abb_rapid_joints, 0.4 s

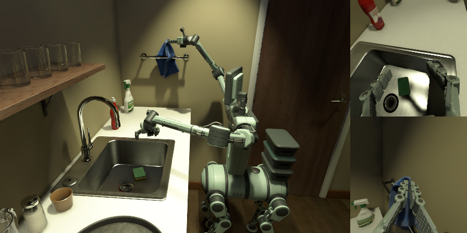R joints 156 53 -103 77 -130 84 -134, 558 -525 1464, 76 -64 -10, -65 -76 -6, 4. L joints 130 51 -124 89 -36 57 -44, 627 163 997, 25 -64 -73, -91 -40 4, 95. Torso joints 276. Camera 381 1304 1593, 7 -92 -38, -100 -8 1
T_ROB_R: MoveAbsJ [155.5,53.2,-103.2,77.4,-129.9,83.9,-134.2], vmax, fine, tool0;
T_ROB_R: g_MoveTo 4.1;
T_ROB_L: MoveAbsJ [129.5,51.3,-124.1,89.3,-35.8,56.6,-44.3], vmax, fine, tool0;
T_ROB_L: g_MoveTo 94.6;
Set_torso [275.7];

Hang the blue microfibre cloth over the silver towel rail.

T_ROB_R: MoveAbsJ [150.9,54.1,-99.2,86.2,-126.3,95.4,-128.2], vmax, fine, tool0;
T_ROB_R: g_MoveTo 0.0;
T_ROB_L: MoveAbsJ [129.5,51.3,-124.1,89.4,-35.9,56.5,-44.3], vmax, fine, tool0;
